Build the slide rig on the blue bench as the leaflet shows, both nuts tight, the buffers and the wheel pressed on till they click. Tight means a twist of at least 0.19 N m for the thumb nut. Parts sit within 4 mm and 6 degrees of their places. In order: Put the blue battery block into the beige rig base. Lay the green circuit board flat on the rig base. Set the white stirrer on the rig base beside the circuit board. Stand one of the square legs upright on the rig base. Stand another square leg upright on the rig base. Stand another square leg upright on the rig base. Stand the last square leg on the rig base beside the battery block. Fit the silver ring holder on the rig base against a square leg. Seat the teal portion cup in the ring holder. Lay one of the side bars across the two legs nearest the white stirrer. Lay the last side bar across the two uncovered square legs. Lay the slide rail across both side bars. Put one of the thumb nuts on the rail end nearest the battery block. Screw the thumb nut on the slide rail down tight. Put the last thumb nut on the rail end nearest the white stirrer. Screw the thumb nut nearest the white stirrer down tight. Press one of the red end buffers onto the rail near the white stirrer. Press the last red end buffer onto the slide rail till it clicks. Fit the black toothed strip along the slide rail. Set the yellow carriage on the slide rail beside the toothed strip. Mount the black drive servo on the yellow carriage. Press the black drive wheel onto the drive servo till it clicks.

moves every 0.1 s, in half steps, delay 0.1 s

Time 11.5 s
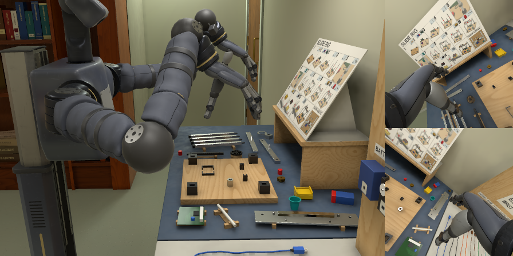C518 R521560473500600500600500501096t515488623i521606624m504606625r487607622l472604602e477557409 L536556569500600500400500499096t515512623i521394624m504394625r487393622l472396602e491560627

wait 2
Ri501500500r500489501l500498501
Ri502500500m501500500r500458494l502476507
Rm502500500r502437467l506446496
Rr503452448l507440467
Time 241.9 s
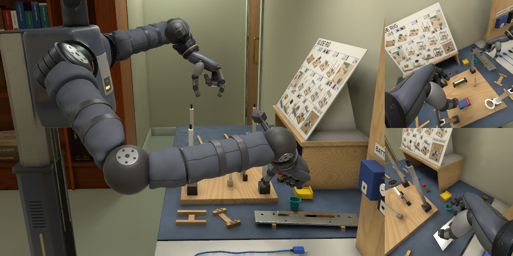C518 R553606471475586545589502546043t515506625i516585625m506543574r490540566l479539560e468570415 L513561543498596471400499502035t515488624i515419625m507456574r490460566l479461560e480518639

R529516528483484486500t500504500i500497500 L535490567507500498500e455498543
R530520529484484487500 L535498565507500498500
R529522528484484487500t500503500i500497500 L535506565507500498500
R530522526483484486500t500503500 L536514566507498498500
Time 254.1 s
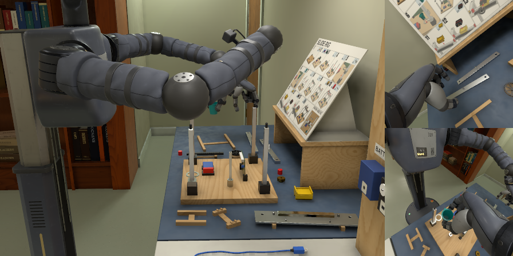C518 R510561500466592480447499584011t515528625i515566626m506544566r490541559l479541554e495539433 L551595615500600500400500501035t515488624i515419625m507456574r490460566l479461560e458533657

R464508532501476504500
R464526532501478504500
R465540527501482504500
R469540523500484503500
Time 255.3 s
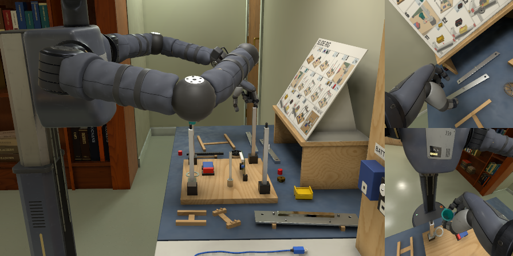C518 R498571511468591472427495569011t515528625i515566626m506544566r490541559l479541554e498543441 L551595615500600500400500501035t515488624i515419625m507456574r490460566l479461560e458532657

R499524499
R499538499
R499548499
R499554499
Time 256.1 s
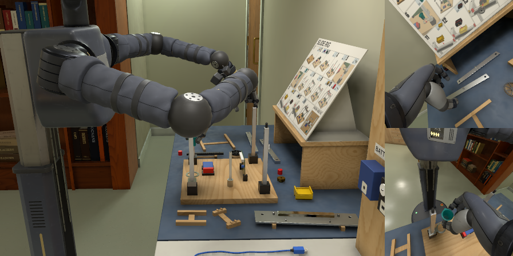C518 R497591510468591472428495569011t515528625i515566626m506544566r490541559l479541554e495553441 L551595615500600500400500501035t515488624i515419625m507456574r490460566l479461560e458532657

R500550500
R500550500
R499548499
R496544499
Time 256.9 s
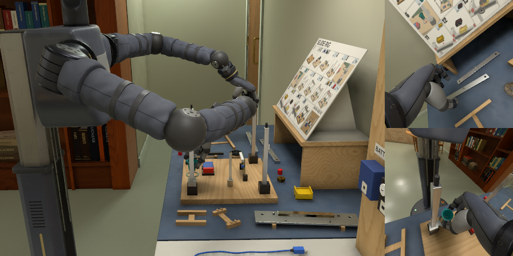C518 R497609509468591472428495569011t515528625i515566626m506544566r490541559l479541554e493561442 L551595615500600500400500501035t515488624i515419625m507456574r490460566l479461560e459532657

R500502500
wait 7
R500502500
R501504499
R500508500
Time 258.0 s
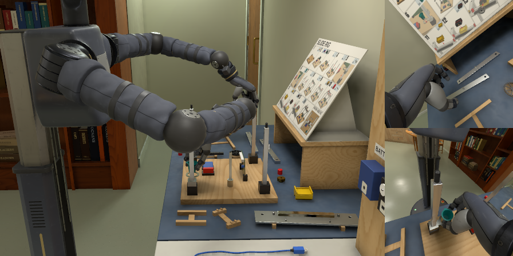C518 R497609509468591473428495569011t515528625i515566626m506544566r490541559l479541554e493561442 L551595615500600500400500501035t515488624i515419625m507456574r490460566l479461560e459532657

R500512500
R500512500
R500512497
R500510497
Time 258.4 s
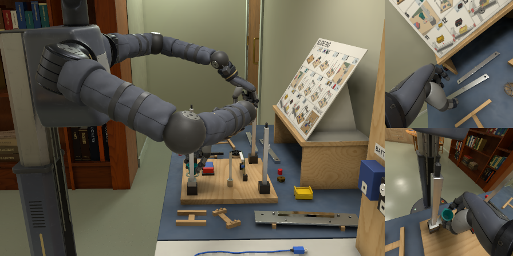C518 R497612509468591473427495569011t515528625i515566626m506544566r490541559l479541554e492562442 L551595615500600500400500501035t515488624i515419625m507456574r490460566l479461560e459532657

R499510499e503496500
R500508500e503496500
R500504500
hold
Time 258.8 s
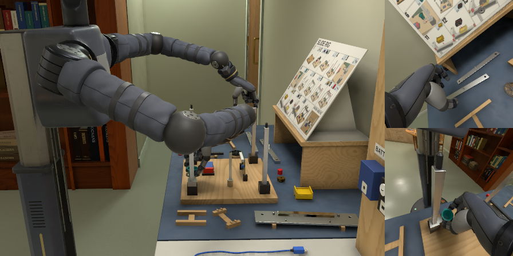C518 R497614509468591472428495569011t515528625i515566626m506544566r490541559l479541554e493562442 L551595615500600500400500501035t515488624i515419625m507456574r490460566l479461560e458532657

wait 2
Rt500499500i500501500
hold
Rt500497500i500503500
Ri500502500m500500502r500500502l500500502
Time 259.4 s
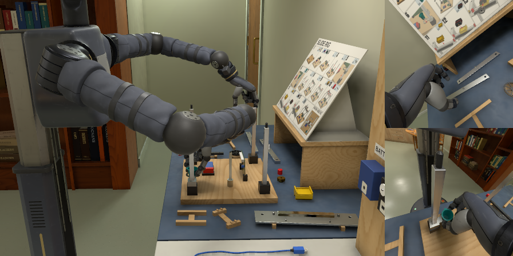C518 R497614509468591472428495569013t515528624i516567626m506544566r490541559l479541554e493562442 L551595615500600500400500501035t515488624i515419625m507456574r490460566l479461560e458532657

Rm500501504r500498503l500499504
Rm500500506r500498503l500499504
Rt500498500i499502500m500500505r500499503l501499503
Rl500500502
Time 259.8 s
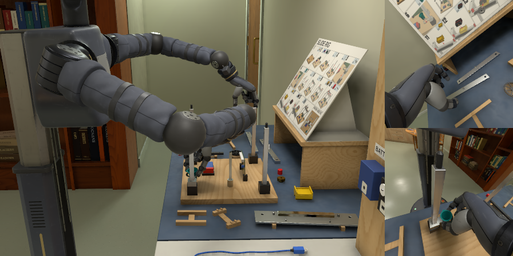C518 R497614509468591472428495569016t515525624i516569626m506544572r490539562l478539557e493562442 L551595615500600500400500501035t515488624i515419625m507456574r490460566l479461560e458532657

Rm500500502r500500502
Rl500500501
Rt500498500i500501500r500501501
Rr500501501
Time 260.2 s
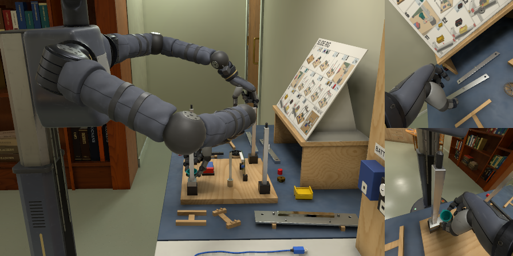C518 R497614509468591472428495569019t514524624i515571626m506543574r490539565l479539559e493562442 L551595615500600500400500501035t515488624i515419625m507456574r490460566l479461560e458532657

hold
Rt501499500
Rt501497500i500502500
Rr500500501
Rt500498500
hold
Rt500497500i500503500
hold
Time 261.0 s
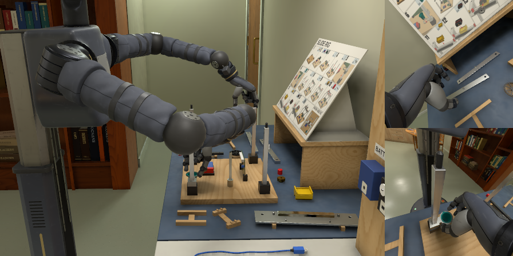C518 R497614509468591472428495569028t515517624i515577626m506544574r490540566l479539559e493562442 L551595615500600500400500501035t515488624i515419625m507456574r490460566l479461560e458532657

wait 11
Rt500501500i500499500
R500498497
hold
hold
hold
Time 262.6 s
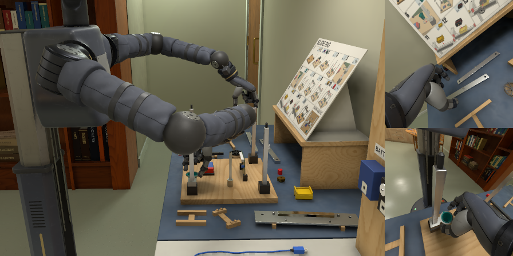C518 R497614509468591472428495569027t515518624i515576626m506544574r490540566l479539559e493562442 L551595615500600500400500501035t515488624i515419625m507456574r490460566l479461560e458532657

hold
R500498500t500503500i500495500
R501496499t500512500i500487500
Rt500512500i500486500
Rt500512500i500492500
Rt500504500i501495500
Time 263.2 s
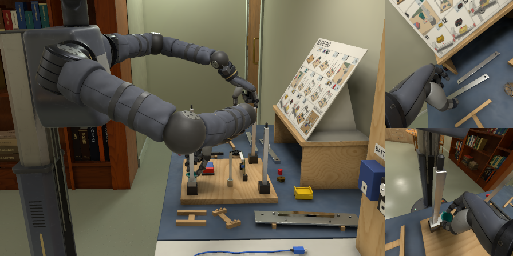C518 R497613509468591472427495569010t515529625i515563626m506544574r490540566l479539559e493562442 L551595615500600500400500501035t515488624i515419625m507456574r490460566l479461560e458532657

Rt500503500
Rt500502499i501494498m500500499r500500499
Rt500502500i500499500m500500501r499500500
Rm500500501
hold
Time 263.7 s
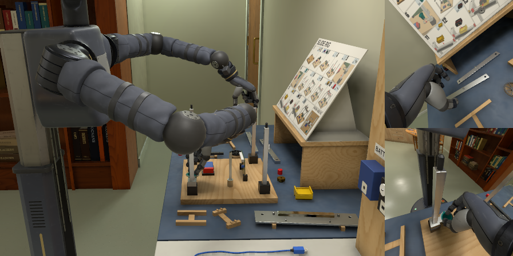C518 R497613509468591472428495569003t515534625i516560626m506544574r490540566l479539559e493562442 L551595615500600500400500501035t515488624i515419625m507456574r490460566l479461560e458532657

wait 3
Rm500500499
hold
hold
R500500503
R499500504
R499500504
R497500503
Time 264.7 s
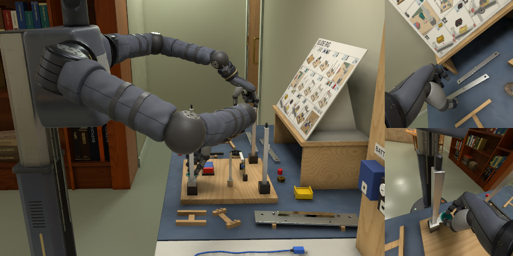C518 R497613509468591472427495569003t515534625i516560626m506544574r490540566l479539559e493562442 L551595615500600500400500501035t515488624i515419625m507456574r490460566l479461560e458532657

R497502503
R499506501
R500506500
R500506500
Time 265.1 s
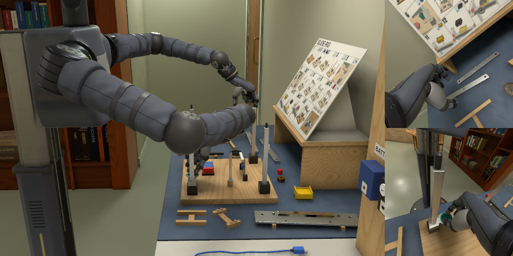C518 R497614510468591473428495569002t516535624i516560626m506544574r490540566l479539559e493562443 L551595615500600500400500501035t515488624i515419625m507456574r490460566l479461560e458532657

Ri500500499
hold
Rt498499500
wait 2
R499504499500504500500t497498500
R499504499500508500500
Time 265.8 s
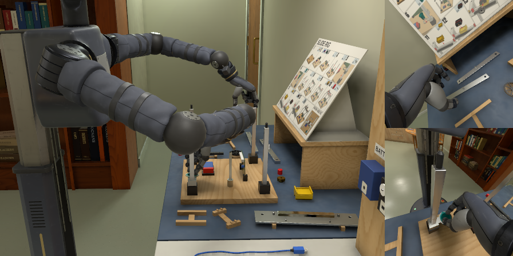C518 R497614510468591473428495569002t516535624i516559625m506544574r490540566l479539559e493562442 L551595615500600500400500501035t515488624i515419625m507456574r490460566l479461560e458532657

R500504497500512500500
R500504497500512500500
R500504497500512500500
R500504497500512500500t498498501 L500500500
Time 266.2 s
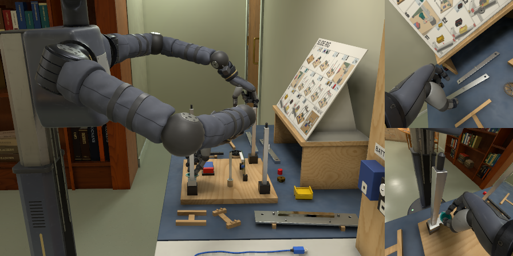C518 R497614510466591475433496575002t515535624i516559625m506544574r490540566l479539559e491563440 L551595615500600500400500501035t515488624i515419625m507456574r490460566l479461560e458532657

hold
Rt498497501
R499504499
hold
Rt499496501
R499506496
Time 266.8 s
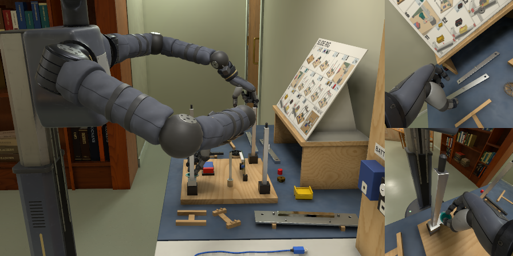C518 R497614510466591477437496577001t514535624i516559625m506544574r490540566l479539559e491563439 L551595615500600500400500501035t515488624i515419625m507456574r490460566l479461560e458532657

R500506494
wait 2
R499510496t500495501
Rt500494501
R499510496
hold
Rt499493501
Rt499493502
Rt499492502
R497510494500504500500
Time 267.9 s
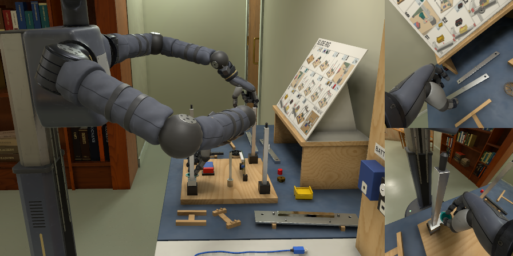C518 R497614510466591477437496577001t515536624i516559625m506544574r490540566l479539559e491563439 L551595615500600500400500501035t515488624i515419625m507456574r490460566l479461560e458532657

R498510493500506500500
R498510493501508499500
R498510493501508499500t500491502
R498510493501508499500
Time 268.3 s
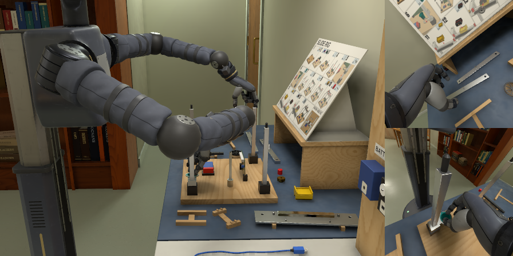C518 R497614510466592479440496580001t515535624i516559625m506544574r490540566l479539559e490563436 L551595615500600500400500501035t515488624i515419625m507456574r490460566l479461560e458532657

R500512494501508499500
R500512494501508499500t499491502
R497510494501508499500
R497510494501508499500
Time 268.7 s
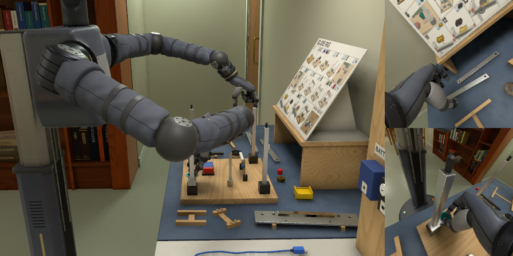C518 R497614510467593482445496584002t516535624i516559625m506544574r490540566l479539559e488563434 L551595615500600500400500501035t515488624i515419625m507456574r490460566l479461560e458532657

R498510493501508499500t498491502
Rt498491502
hold
hold
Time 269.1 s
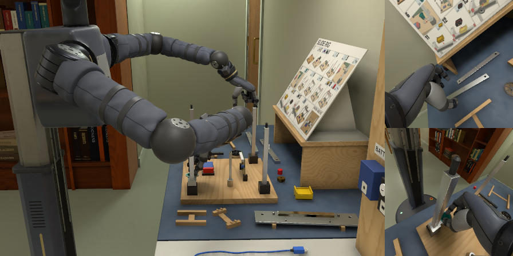C518 R497614510467593484448496585002t516534624i516559625m506544574r490540566l479539559e487563432 L551595615500600500400500501035t515488624i515419625m507456574r490460566l479461560e458532657

hold
hold
Rt497491502
hold
Rt497490502
R500506494
R500504494
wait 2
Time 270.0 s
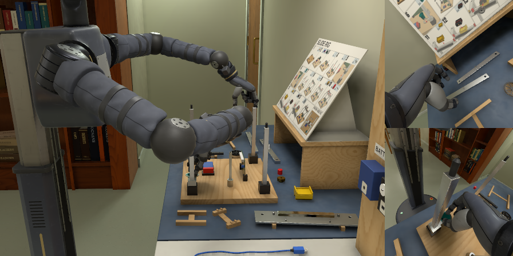C518 R497614510467593484448496585004t515533625i516559625m506544574r490540566l479539559e487563432 L551595615500600500400500501035t515488624i515419625m507456574r490460566l479461560e458532657

Rt498492501
Rt498493501
R500504497
R501502496
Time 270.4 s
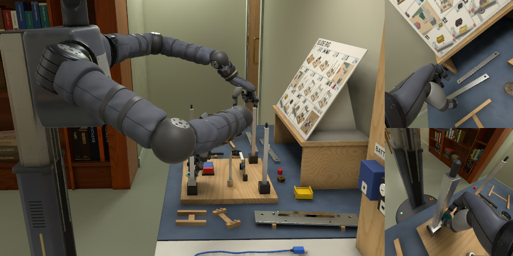C518 R497614510467593484448496585005t515532625i516559625m506544574r490540566l479539559e487563432 L551595615500600500400500501035t515488624i515419625m507456574r490460566l479461560e458532657

R501498496t498495500
R499496496501498499500t499497500i499501501
R496494499504492496500t501504499i499502500
R496496501507486493500t502505499
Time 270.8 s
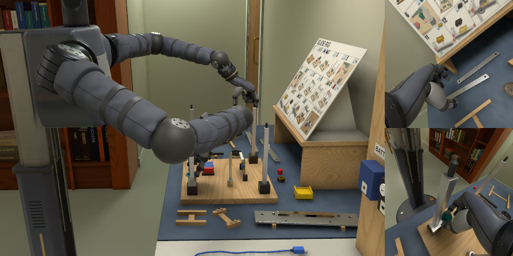C518 R497613509468593484447496585010t513527625i515560626m506544574r490540566l479539559e487563432 L551595615500600500400500501035t515488624i515419625m507456574r490460566l479461560e458532657

R496496501508482491500t502503499i500502500
R496498501507482490500
R496498501507482490500t501499500i500502500e504492499
R494498500508482491500
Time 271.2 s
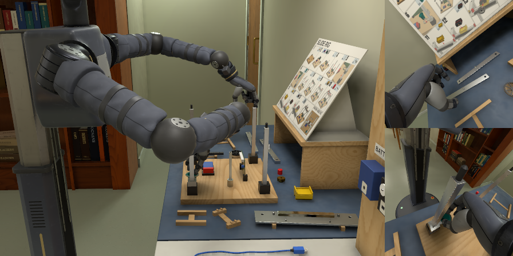C518 R496612509476596486436495577007t515531624i516562625m506544574r490540566l479539559e488562432 L551595615500600500400500501035t515488624i515419625m507456574r490460566l479461560e458532657

R496498499508484491500t500498500i500502500
R497500500506486491500t500499500
R497500500504490493500t500499500
R497500500504494496500i499501500
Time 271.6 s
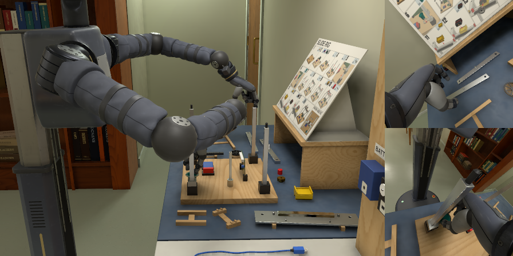C518 R496612509484598489427496568009t515529625i516563625m506544574r490540566l479539559e488562432 L551595615500600500400500501035t515488624i515419625m507456574r490460566l479461560e458532657

R499500499501496499500
hold
R500500500500500500500i500501500
hold
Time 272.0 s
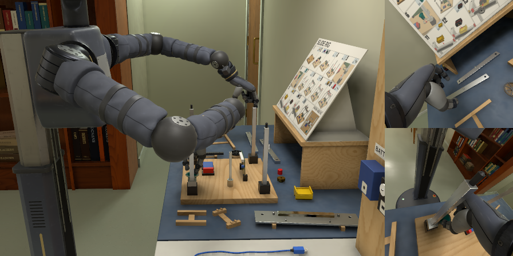C518 R496612509485598490426496567010t515529625i515564625m506544574r490540566l479539559e488562432 L551595615500600500400500501035t515488624i515419625m507456574r490460566l479461560e458532657

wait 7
R503500500
R504502499
R503504500
R500504500
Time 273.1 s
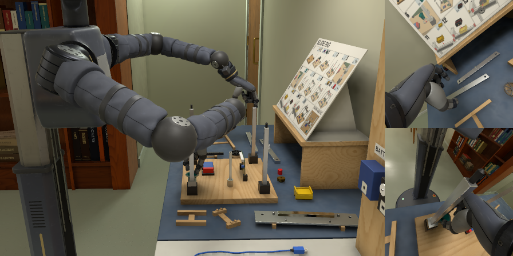C518 R496613509485598490426496567010t515529625i515564625m506544574r490540566l479539559e488562432 L551595615500600500400500501035t515488624i515419625m507456574r490460566l479461560e458532657

R500504500
R500504500
R500504500
hold
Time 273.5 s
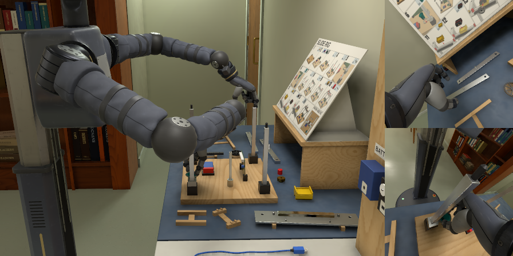C518 R496614509485598490426496567010t515529625i515564625m506544574r490540566l479539559e488562432 L551595615500600500400500501035t515488624i515419625m507456574r490460566l479461560e458532657

R500502500
hold
hold
hold
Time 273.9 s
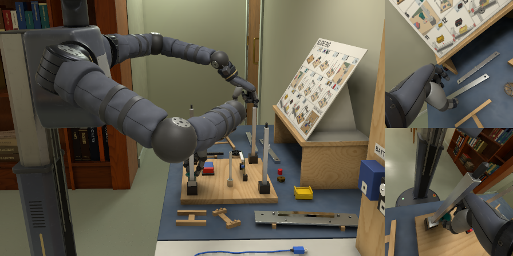C518 R496614509485598490426496567010t515529625i515564625m506544574r490540566l479539559e488562432 L551595615500600500400500501035t515488624i515419625m507456574r490460566l479461560e458532657

hold
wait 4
Rt500505500i500496500
hold
Rt500502500i500499500
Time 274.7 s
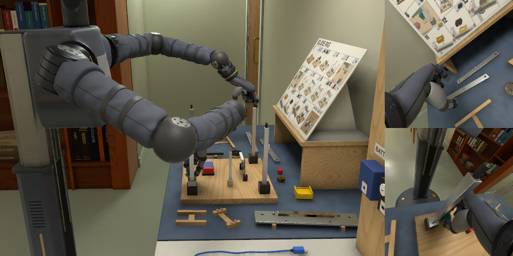C518 R496614509485598490426496567005t515532625i515562625m506543574r490540566l479539559e488562432 L551595615500600500400500501035t515488624i515419625m507456574r490460566l479461560e458532657

Rt500505499i501496499m500500499r500500498l500500499
Rm500500497r500500497l500500497
R500500500
Rm500500497r500501497l501501498
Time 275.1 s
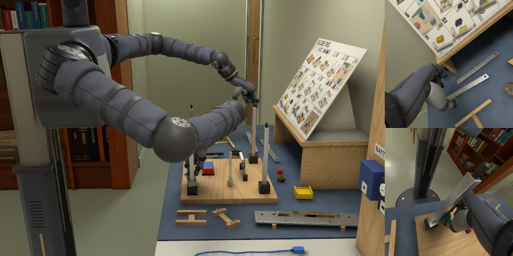C518 R497614509485598490426496567002t516534625i516558624m506544571r490540563l478539557e488562432 L551595615500600500400500501035t515488624i515419625m507456574r490460566l479461560e458532657

Ri500499500m500500497l501501498
Rt499500500i499502501m500500502r500500502l501499503
Rt499499500i499503501m500499504r500499503l500498503
R499498501r500500502
R500496500i500502500m500500502r500500502l500500501
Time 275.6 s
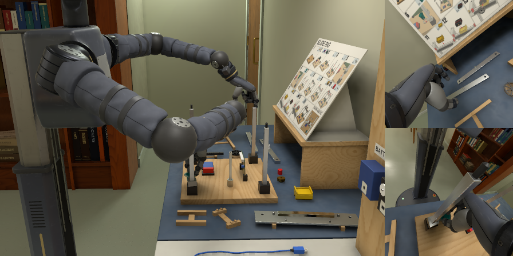C518 R496614509485598490426496567003t515533625i516560625m507543573r490540565l478538559e488562432 L551595615500600500400500501035t515488624i515419625m507456574r490460566l479461560e458532657

R500494500
R499494501t500497500i499504500
R496496501499500499500
R494498503496498496500t500494500i499506500
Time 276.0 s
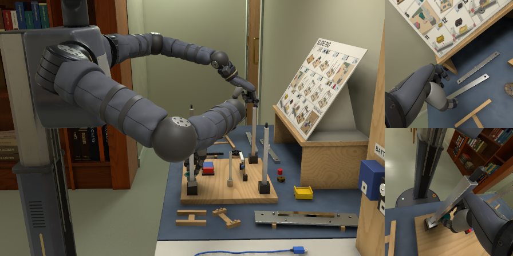C518 R496613510486598489426496567007t515531625i515563625m507543574r490540566l478539559e488562432 L551595615500600500400500501035t515488624i515419625m507456574r490460566l479461560e458532657

R494500503496498496500i500504500
R496500501499500496500
hold
R499500499499500499500
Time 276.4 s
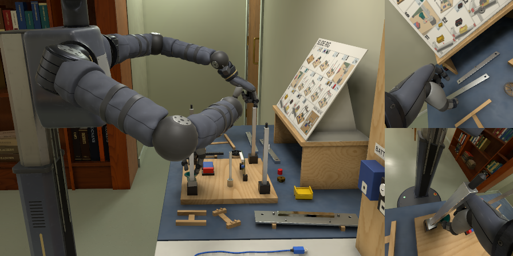C518 R495613510489599488425500566013t514527625i515567625m507543574r490540566l478539559e488561432 L551595615500600500400500501035t515488624i515419625m507456574r490460566l479461560e458532657

hold
hold
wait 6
R500502500
R500504500
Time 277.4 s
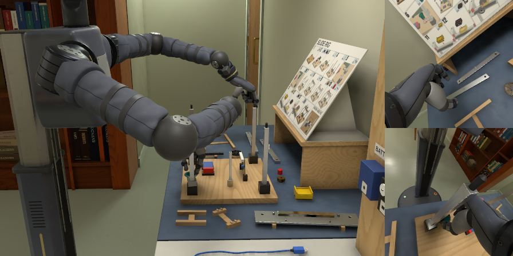C518 R495613510489599487425500566014t514526625i515567625m507543574r490540566l478539559e488561432 L551595615500600500400500501035t515488624i515419625m507456574r490460566l479461560e458532657

R500504500
R500504500
R500506500
hold
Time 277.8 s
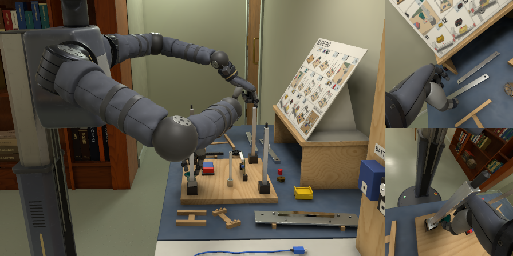C518 R495614510489599487425500566014t514526625i515567625m507543574r490540566l478539559e488562432 L551595615500600500400500501035t515488624i515419625m507456574r490460566l479461560e458532657

R500502500
hold
R499502499t501500500
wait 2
Rt501505500i500496500
Rt500505500
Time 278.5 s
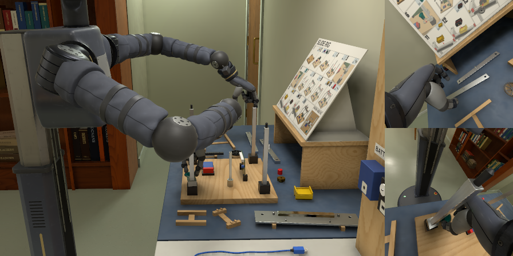C518 R495614510489599487425501566012t515527625i515566625m507543574r490540566l478539559e488562432 L551595615500600500400500501035t515488624i515419625m507456574r490460566l479461560e458532657

Ri500495500
Rt500504499i500496499m500500499r500501499
R500502500m500500497r500500497l501501498
hold
Rm500500497r500500497l501500497
Ri501496499m500500497l500500498
R500500500
